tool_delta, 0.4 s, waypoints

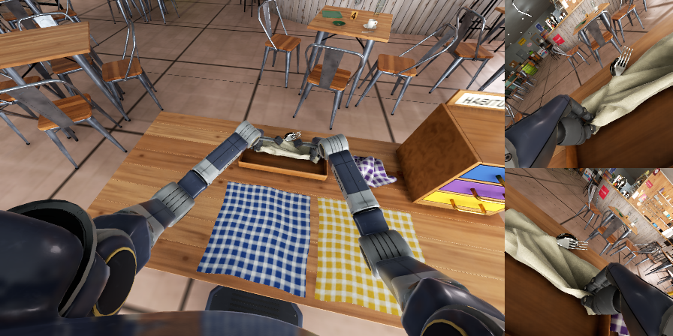R 255 627 504, 1 100 5, 21 -5 98, 0, tips 16 41 125, 22 52 126, 4 49 126, -13 46 122, -28 49 110. L 24 627 552, 1 100 5, -20 5 -98, 0, tips 18 -49 123, 24 -61 128, 5 -41 121, -12 -47 122, -27 -49 110. Base. Head 12 54. Camera 660, 0 81 58, 100 0 0

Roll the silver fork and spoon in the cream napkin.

R500490508503500500501t504537481i496478490m501490495r500501500l500500500 L500510508497500500500t502472484i495530488m500501500r500500500l500500500 B500500500 E499500
